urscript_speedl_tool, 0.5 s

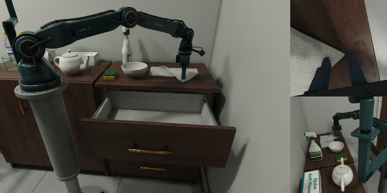R 208 356 904, 2 100 -1, -20 -1 -98, 30. Camera 591, 0 47 88, 100 0 0

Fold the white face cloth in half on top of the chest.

speedl(in_tool([0.001, 0.001, 0.035, 0.00, 0.00, 0.00]), a=5)
rq_move(185)
